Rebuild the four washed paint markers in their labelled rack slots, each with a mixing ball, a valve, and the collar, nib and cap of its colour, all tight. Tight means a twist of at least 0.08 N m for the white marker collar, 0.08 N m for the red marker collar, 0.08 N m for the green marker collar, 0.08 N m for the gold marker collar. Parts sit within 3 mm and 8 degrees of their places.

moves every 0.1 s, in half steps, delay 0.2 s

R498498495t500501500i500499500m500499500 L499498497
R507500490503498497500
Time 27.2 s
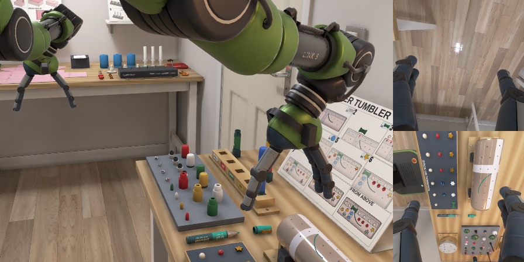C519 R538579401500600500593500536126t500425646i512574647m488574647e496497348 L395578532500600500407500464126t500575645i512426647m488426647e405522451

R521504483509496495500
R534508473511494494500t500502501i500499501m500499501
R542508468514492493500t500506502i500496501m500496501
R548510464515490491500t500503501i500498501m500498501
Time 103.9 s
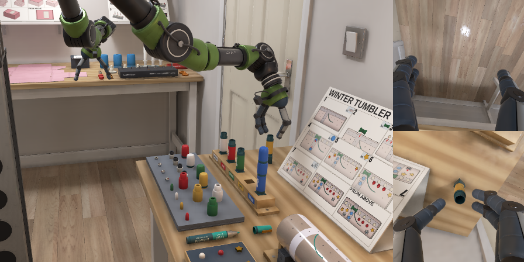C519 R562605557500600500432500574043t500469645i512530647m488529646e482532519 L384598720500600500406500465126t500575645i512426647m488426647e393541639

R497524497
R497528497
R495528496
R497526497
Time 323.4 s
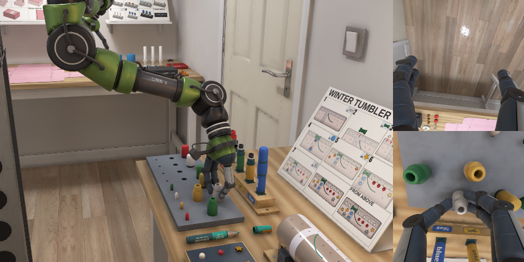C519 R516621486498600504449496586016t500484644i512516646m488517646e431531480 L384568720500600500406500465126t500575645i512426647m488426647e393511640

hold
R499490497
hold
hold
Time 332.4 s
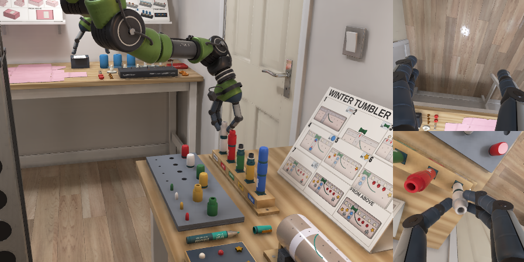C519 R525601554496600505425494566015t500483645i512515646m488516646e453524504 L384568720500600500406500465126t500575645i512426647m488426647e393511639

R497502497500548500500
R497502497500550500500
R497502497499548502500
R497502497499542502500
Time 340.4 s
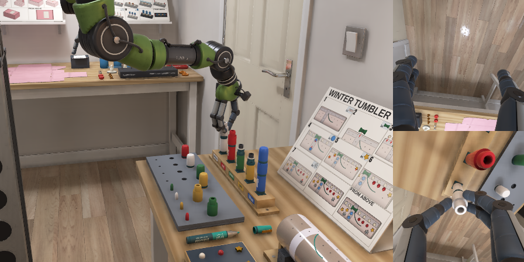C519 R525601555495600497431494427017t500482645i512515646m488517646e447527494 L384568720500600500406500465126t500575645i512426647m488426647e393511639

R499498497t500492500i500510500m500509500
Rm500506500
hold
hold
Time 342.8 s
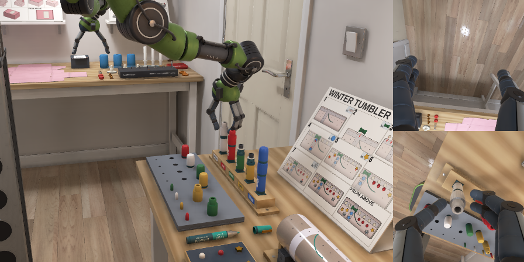C519 R524602554500600500585500448038t500472645i512527646m488526646e468518503 L384568720500600500406500465126t500575645i512426647m488426647e393511639

R498496499500406500500
R496496498500406500500
R496496498499406502500
R497498497499406502500
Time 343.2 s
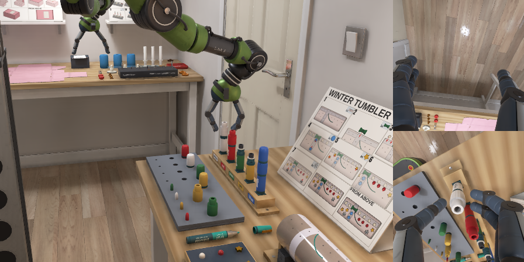C519 R525602554500600500600500502038t500472645i512527646m488526646e475511511 L384568720500600500406500465126t500575645i512426647m488426647e393511639

R499498497500406500500
R497498497500406500500
R495498496498406499500
R495498496498406499500
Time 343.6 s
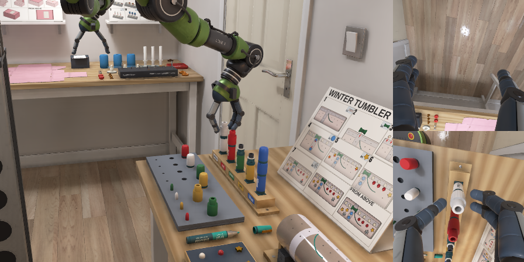C519 R525602555500600500583500555038t500472645i512527646m488526646e478507517 L384568720500600500406500465126t500575645i512426647m488426647e393511639

R497498497498406499500
R498498499500406500500
R499500497500406500500
R499500497500406500500
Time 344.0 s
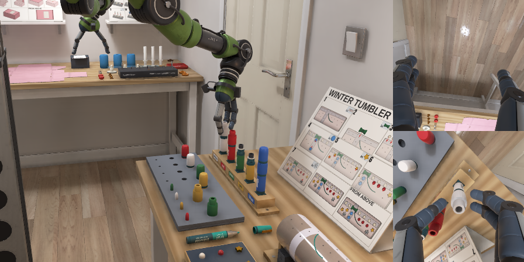C519 R525601555500600500540500591038t500472645i512527646m488526646e472509518 L384568720500600500406500465126t500575645i512426647m488426647e393511639

R497498497501406498500
R497498497501406498500
R497498497501406498500
R497498497499406497500
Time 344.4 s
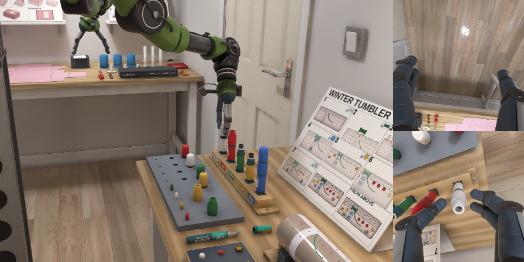C519 R525602555499600500485500599038t500472645i512527646m488526646e464515515 L384568720500600500406500465126t500575645i512426647m488426647e393511639

R497498497501406498500
R497500497501406498500
R499500497500406500500
R500500496500406500500
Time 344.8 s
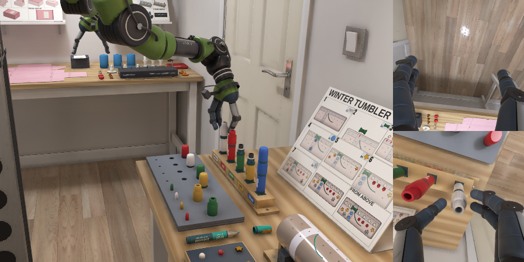C519 R524601555500600500434500575038t500472645i512527646m488526646e455522508 L384568720500600500406500465126t500575645i512426647m488426647e393511639

R500498496501406498500
R498498495501406498500
R497498497501406498500
R499498497501406498500
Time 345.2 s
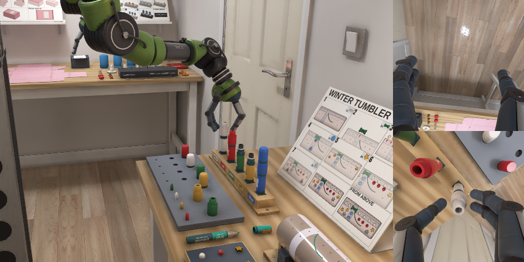C519 R524602555499600500404499528038t500472645i512527646m488526646e448526500 L384568720500600500406500465126t500575645i512426647m488426647e393511639

R501498498503414499500
R502498496503430499500
R503498499503452499500
R503498499501474498500t500504499i500497500m500498500
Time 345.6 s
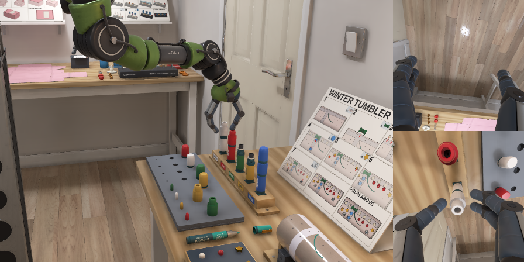C519 R524602555500600500404499473038t500472645i512527646m488526646e444528494 L384568720500600500406500465126t500575645i512426647m488426647e393511639

Rt500503500
R501500498i500498500m500499500
Rt500507498i500495499m500495499
Rt500501500i500499500m500500501
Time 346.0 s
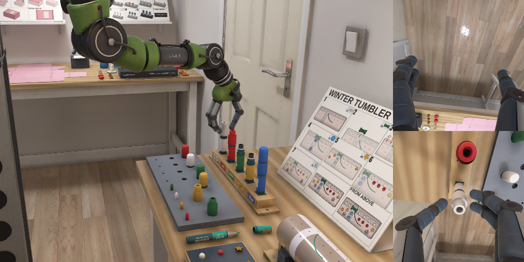C519 R525601555500600500412500453034t500474645i512526646m488525646e444528492 L384568720500600500406500465126t500575645i512426647m488426647e393511639

Rt500505499i500496500m500496500
Rt500499501i500500501m500501501
Rt500501501i500498500m500498500
R498498499t500502501i500496500m500496500
R497498501t500503501m500496500
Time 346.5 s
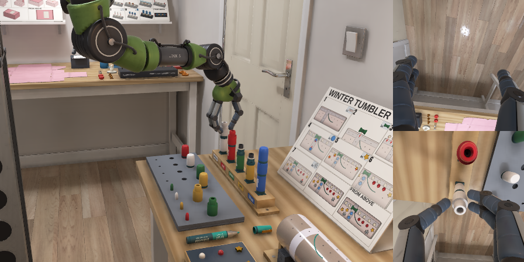C519 R525602555500600500412500453027t500478644i512522646m488523646e444528492 L384568720500600500406500465126t500575645i512426647m488426647e393511639

Rt500504500i500496500m500496500
Rt500504500i500496500m500496500
Rt500504500i500496500m500496500
Rt500501500i500500501m500500501
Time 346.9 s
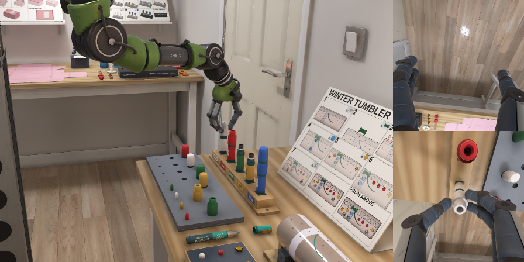C519 R525601555500600500412500453020t500481645i512518646m488519646e444528493 L384568720500600500406500465126t500575645i512426647m488426647e393511639

Rt500507497i500496498m500496498
Rt500513494i500491496m500491496
Rt500516493i500487495m500488495
hold
Ri500487495m500488496
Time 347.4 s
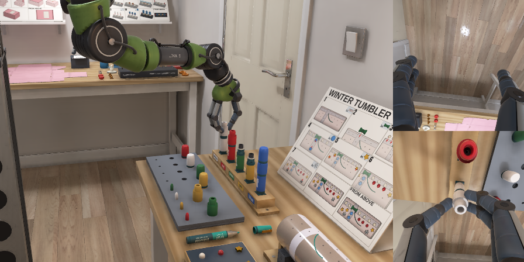C519 R524602555500600500412500453016t500484644i512517646m488517646e444528493 L384568720500600500406500465126t500575645i512426647m488426647e393511639

hold
hold
hold
hold
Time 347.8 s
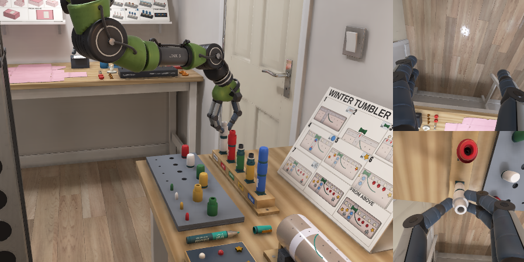C519 R524602555500600500412500453015t500484644i512517646m488517646e444528493 L384568720500600500406500465126t500575645i512426647m488426647e393511639

hold
hold
hold
hold
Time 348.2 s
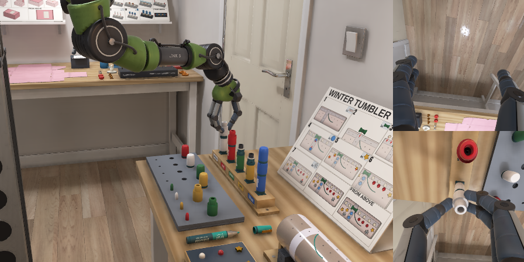C519 R525602555500600500412500453015t500484644i512517646m488516646e444528493 L384568720500600500406500465126t500575645i512426647m488426647e393511639

hold
hold
hold
hold
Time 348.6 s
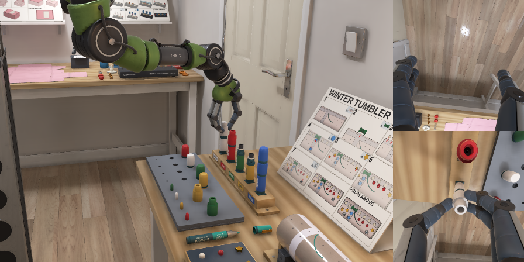C519 R525602555500600500412500453015t500484644i512517646m488516646e444528493 L384568720500600500406500465126t500575645i512426647m488426647e393511639

hold
R499498497500508500500
R500498496500516500500
R500498496500528500500
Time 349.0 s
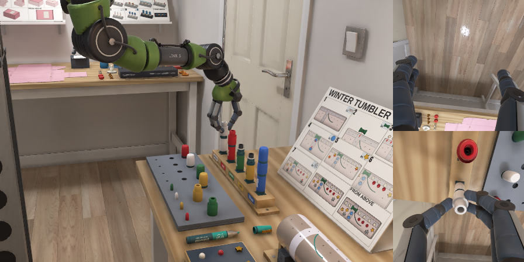C519 R525602555500600500412500453015t500484644i512517646m488516646e444528493 L384568720500600500406500465126t500575645i512426647m488426647e393511639

R498498495500538500500
R498498495500544500500
R498498495500546500500
R500498496500548500500
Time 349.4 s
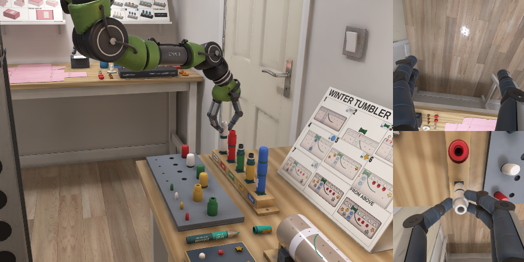C519 R524601555500600500405500469015t500484644i512517646m488516646e444528493 L384568720500600500406500465126t500575645i512426647m488426647e393511639

R499498497500548500500
R499498497500548500500
R500500496500546500500
R500500496500546500500
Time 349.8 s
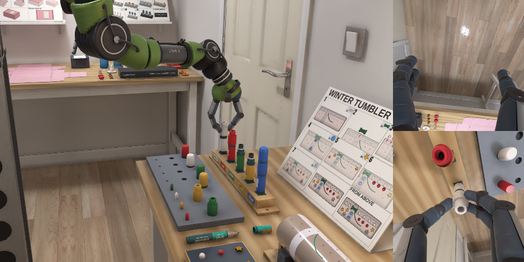C519 R525601555500600500400500497015t500484644i512517646m488516646e445527495 L384568720500600500406500465126t500575645i512426647m488426647e393511639

R499500497500546500500
R499500497500546500500
R499498497498546499500
R499498497498548499500
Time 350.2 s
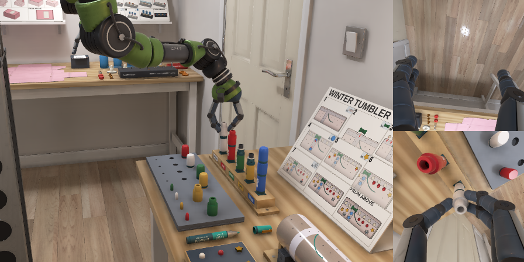C519 R525602555500600501403500525015t500484644i512517646m488516646e447526499 L384568720500600500406500465126t500575645i512426647m488426647e393511639

R497498497500548500500
R499498497500546500500
R497500497500546500500
R499498497500546500500
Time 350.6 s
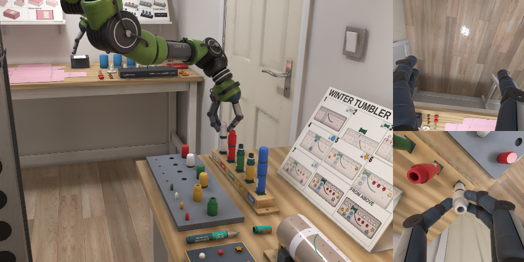C519 R525602555500600500414500551015t500484644i512517646m488516646e450525502 L384568720500600500406500465126t500575645i512426647m488426647e393511639

R497498497500548500500
R500498496499548502500
R500498496499546502500
R499498497500546500500
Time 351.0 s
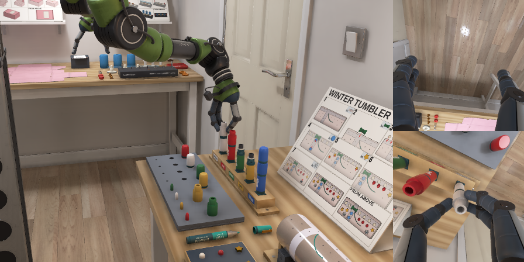C519 R525602554501600500432500573015t500484644i512517646m488516646e454523506 L384568720500600500406500465126t500575645i512426647m488426647e393511639

R497500497500546500500
R497498497500546500500
R497498497500546500500
R499498497500546500500
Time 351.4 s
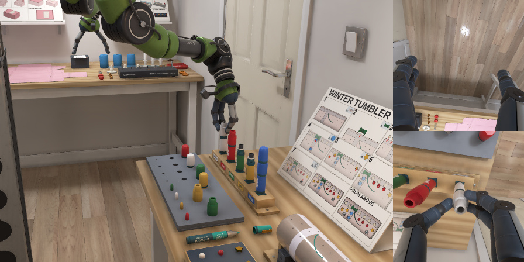C519 R525602554501600500455500589015t500484644i512517646m488516646e458520510 L384568720500600500406500465126t500575645i512426647m488426647e393511639

R499498497499548502500
R497498497499548502500
R497498497499548502500
R497498497500546500500
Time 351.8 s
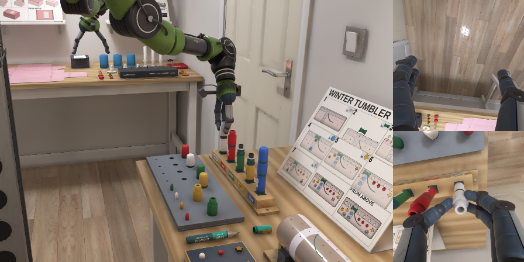C519 R525602554500600500481500598015t500484644i512517646m488516646e462517513 L384568720500600500406500465126t500575645i512426647m488426647e393511639

R497498497500546500500
R497500497500546500500
R497500497500546500500
R499498497500546500500
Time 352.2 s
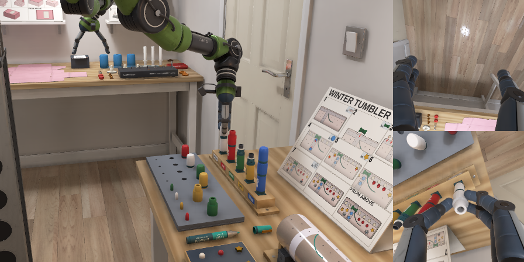C519 R524602554500600500509500600015t500484644i512517646m488516646e467514516 L384568720500600500406500465126t500575645i512426647m488426647e393511639

R497498497500546500500
R497498497500548500500
R497498497500548500500
R497498497501546503500
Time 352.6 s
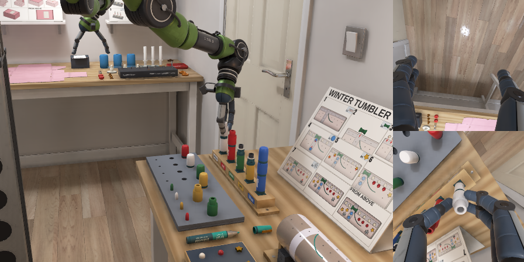C519 R524602554501600500537500593015t500484644i512517646m488516646e471511518 L384568720500600500406500465126t500575645i512426647m488426647e393511639

R497498497502546501500
R496498498502546501500
R496498498500546500500
R497498497500540500500
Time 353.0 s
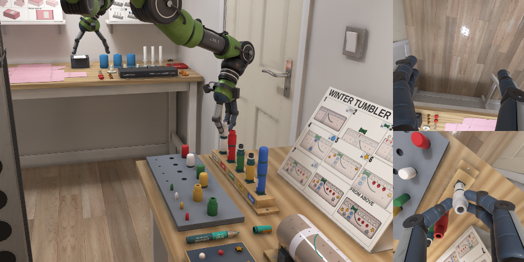C519 R524602554500600500561500579015t500484644i512517646m488516646e474508518 L384568720500600500406500465126t500575645i512426647m488426647e393511639

R499500497500530500500
R499500497500518500500
hold
hold
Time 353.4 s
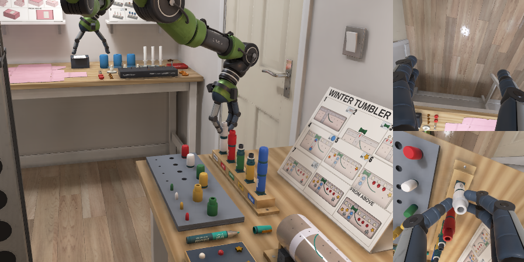C519 R524602554500600499577500563015t500484644i512517646m488516646e476507517 L384568720500600500406500465126t500575645i512426647m488426647e393511639

hold
R497498497502508501500
R497498497502516501500
R497498497500530500500
R497498497500538500500
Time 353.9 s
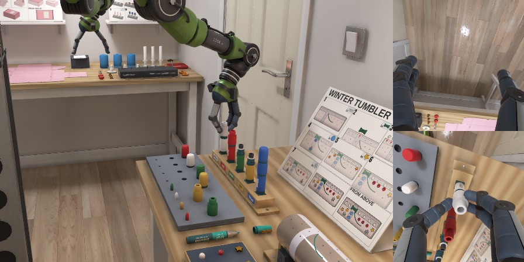C519 R524602554500600500579500561015t500484644i512517646m488516646e477507517 L384568720500600500406500465126t500575645i512426647m488426647e393511639

R497498497500544500500
R497498497500546500500
R498500499500548500500
R498500499502548501500
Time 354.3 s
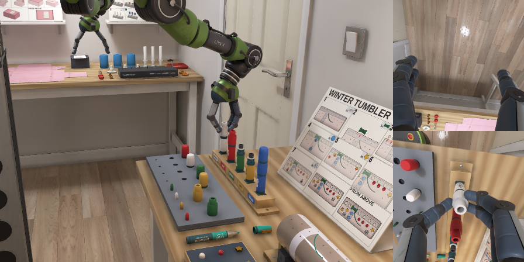C519 R524602554500600500590500544015t500484644i512517646m488516646e477508515 L384568720500600500406500465126t500575645i512426647m488426647e393511639

R499500497502548501500
R497500497502548501500
R499498497500548500500
R499498497500548500500
